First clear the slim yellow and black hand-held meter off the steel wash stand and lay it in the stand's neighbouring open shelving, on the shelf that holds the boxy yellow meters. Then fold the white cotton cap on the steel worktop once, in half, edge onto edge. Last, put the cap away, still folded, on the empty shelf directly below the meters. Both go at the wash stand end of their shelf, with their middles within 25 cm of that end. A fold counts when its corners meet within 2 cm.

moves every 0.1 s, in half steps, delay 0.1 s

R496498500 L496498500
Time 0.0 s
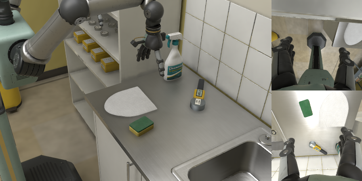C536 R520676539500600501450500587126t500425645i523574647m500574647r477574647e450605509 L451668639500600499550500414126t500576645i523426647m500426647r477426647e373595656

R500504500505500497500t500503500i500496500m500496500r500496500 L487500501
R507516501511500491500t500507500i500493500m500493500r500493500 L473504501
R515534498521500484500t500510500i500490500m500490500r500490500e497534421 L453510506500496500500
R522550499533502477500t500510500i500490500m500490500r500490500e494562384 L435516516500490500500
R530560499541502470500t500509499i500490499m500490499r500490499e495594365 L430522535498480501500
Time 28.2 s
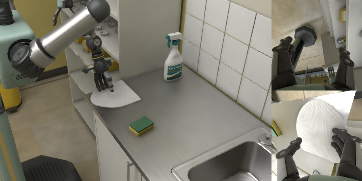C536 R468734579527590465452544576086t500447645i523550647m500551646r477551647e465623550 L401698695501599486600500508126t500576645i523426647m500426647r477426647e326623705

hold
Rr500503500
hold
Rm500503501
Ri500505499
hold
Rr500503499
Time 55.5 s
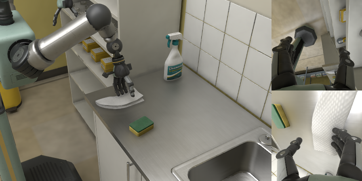C536 R493731565526590465449543575085t500448645i523551647m500551647r477551647e468622532 L401697695501599486600500508126t500576645i523426647m500426647r477426647e326624705

R499492498500500500500t500503500i500498500m500497500r500498500
R501484502501500502500t500506500i500495500m500494500r500494500
R509482508507496505500t500509500i500492500m500491500r500490500
R519484517511494507500t500510500i500489500m500489500r500489500
R524490523515492510500t500508500i500491500m500495500r500495500
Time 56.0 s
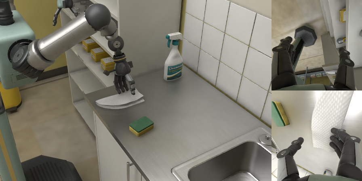C536 R495728567524592469447539575073t500454645i523545647m500544647r477544647e467621529 L402698695501599486600500508126t500576645i523426647m500426647r477426647e326624705

R528498525518492511500i500496500m500495500r500495500
R529506523518492511500t500495500m500498500r500498500
R523512517515494510500t500505499i500493499m500493499r500493499
R516516512511496507500t500501500i500500499m500499500r500499500e516530484
R513520507508498507500t500509499i500497499m500497500r500497500e518536483
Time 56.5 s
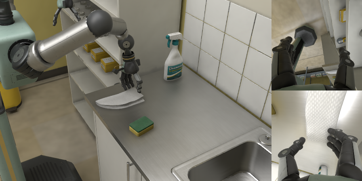C536 R502729573515598484439522576060t500459645i523537647m500536646r477536646e469624523 L402697695501599486600500508126t500576645i523426647m500426647r477426647e326624705

R507522501507498505500t500501500i500501500m500501500r500502500e516534484
R502518496506500503500m500501500r500501500e513528483
R500516496507500505500e511526478
R502514495512500509500e508530470
R502512495517500513500e505530460
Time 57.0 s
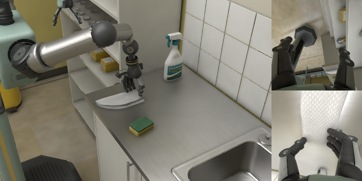C536 R503735574509599491437513576058t500461645i523537646m500537646r477537646e473633518 L402697695501599486600500508126t500576645i523426647m500426647r477426647e326624705

R501512493520500514500e504534454
R502510495517500513500i500501500e505536460
R500508496513500511500i500501501m500501501e504530475
Ri500501501m500501501r500501501e502518487
R497502499503500501500
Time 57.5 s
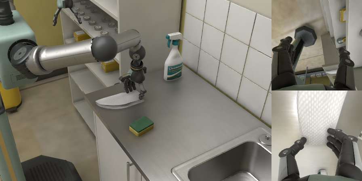C536 R504737573497600506437494577058t500461645i523537646m500537647r477537646e474641506 L402697695501599486600500508126t500576645i523426647m500426647r477426647e326624705

hold
Rm500501500r500501500
Rt500498500i500503500m500503500r500503500
R497496499t500494500i500507500m500507500r500507500
R497488499t500489500i500512500m500512500r500512500
R495480496496500498500t500486500i500515499m500516499r500516499
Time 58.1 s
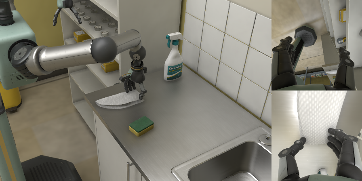C536 R504736573497600507437493577064t500459645i523541647m500541647r477541647e474642505 L402697695501599486600500508126t500576645i523426647m500426647r477426647e326624705

R492472493493502495500t500490500i500515499m500516499
R483470482482504489500i500506500m500505500r500504500
R475474473474506483500t500498500i500499500m500499500
R471478468471508477500m500496500r500498500
R468480468469508478500e492454546
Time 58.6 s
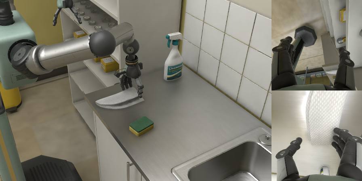C536 R500730568508599492440511579088t500448645i523553646m500553646r477552647e472637507 L402697695501599486600500508126t500576645i523426647m500426647r477426647e326624705

R466484469469510481500e487444562
R465488471471510482500e487448570
R470496476476508486500e486458565
R478502481482508489500e486468561
R486506487490504494500e491482542
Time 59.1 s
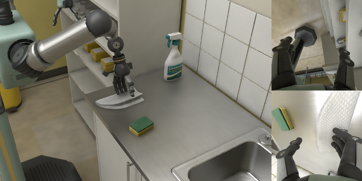C536 R493727560523591466451541577086t500448645i523551646m500552646r477551646e469624522 L402698695501599486600500508126t500576645i523426647m500426647r477426647e326623705

R493508492495502498500e496492525
R498506497e499498514
hold
hold
hold
R499502498
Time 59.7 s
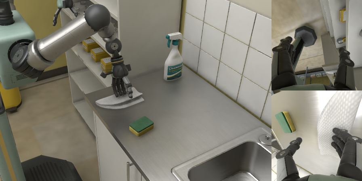C536 R491728559524590463453544576086t500448645i523551646m500552646r477551646e467621527 L402697695501599486600500508126t500576645i523426647m500426647r477426647e326624705

R499506498
R501508497502500499500
R501510497
R498512497
R498510497
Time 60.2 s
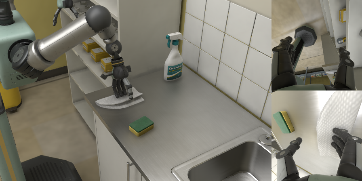C536 R492731559524590463453544577086t500448645i523551646m500552646r477551646e468622527 L402697695501599486600500508126t500576645i523426647m500426647r477426647e326624705

R498510497
R499498498
hold
Rm500500501
Ri500500501r500501501
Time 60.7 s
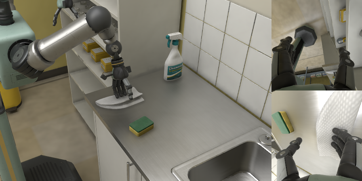C536 R492731559524590464453543577086t500448645i523551646m500551646r477550646e468622527 L402698695501599486600500508126t500576645i523426647m500426647r477426647e326624705

hold
R498500497
R496500498
R494502501r500501500
R489502509i500501500
R482500517
R475500525m500501499r500502499
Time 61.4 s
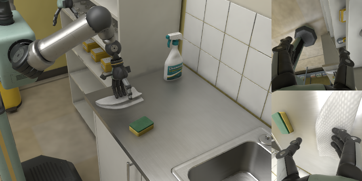C536 R491731560524590464453544577085t500447645i523550647m500550647r477550647e468623528 L402697695501599486600500508126t500576645i523426647m500426647r477426647e326624705

R469502531i500502499
R469502534i500503499r500503499
R469502534
R467502535
R468502532i500503500m500502500r500503500
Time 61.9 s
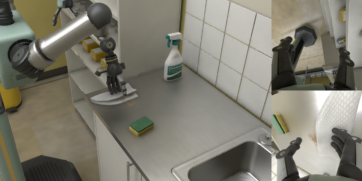C536 R483731569524590464453544577085t500447645i523550646m500550646r477550646e468623537 L402697695501599486600500508126t500576645i523426647m500426647r477426647e326624705

R468502532r500504500
R469502534i500504500
R469502534
R469502531
R474502526
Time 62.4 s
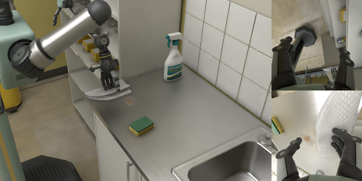C536 R475731578524590464453544577086t500447645i523550647m500551646r477551646e467623546 L402697695501599486600500508126t500576645i523426647m500426647r477426647e326624705

R480502521i500504500
R486502512m500502500
hold
Rr500504500
R497502499
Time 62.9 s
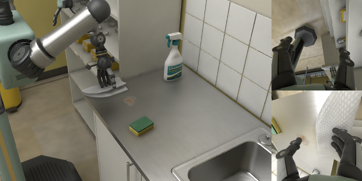C536 R471731583524590464453544577086t500447645i523551647m500551646r477551646e465623551 L401698695501599486600500508126t500576645i523426647m500426647r477426647e326624705

hold
hold
R499494498e492492507
R499486498e484480509
R498480501r500503500e476472511
R500476509501500497500m500499500r500501500e466464517
